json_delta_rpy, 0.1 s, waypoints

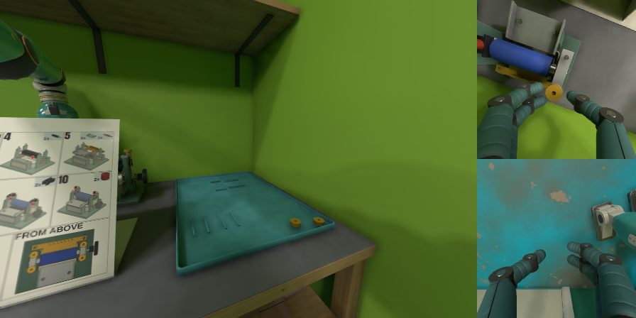R -83 -336 347, 0 0 -100, 34 94 0, 33, tips 0 -26 146, 12 24 147, -12 24 147. L 129 832 975, 5 -10 -99, -99 9 -6, 33, tips 0 24 145, 12 -28 147, -12 -23 146. Base. Head 46 11. Camera 170 67 1046, 68 70 -19, 72 -70 0

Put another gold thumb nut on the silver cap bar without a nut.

{"right": {"position": {"x": -0.1, "y": 0.0, "z": 0.1}, "rotation": {"roll": -0.2, "pitch": 0.0, "yaw": 0.0}, "thumb": {"thumb_x": 0.0, "thumb_y": -0.3, "thumb_z": 0.1}, "index": {"index_x": 0.0, "index_y": 0.2, "index_z": 0.5}, "middle": {"middle_x": 0.0, "middle_y": 0.2, "middle_z": 0.5}}, "left": {"position": {"x": 0.5, "y": 0.2, "z": 0.2}, "rotation": {"roll": -0.1, "pitch": 0.0, "yaw": 0.6}, "grip": 0.27, "thumb": {"thumb_x": 0.0, "thumb_y": 1.2, "thumb_z": -0.1}, "index": {"index_x": 0.0, "index_y": 3.6, "index_z": 0.0}, "middle": {"middle_x": 0.0, "middle_y": -2.3, "middle_z": 0.5}}, "base": {"forward": -0.2, "left": 0.1, "turn_left": 0.0}, "head": {"pan": 0.0, "tilt": -0.9}}
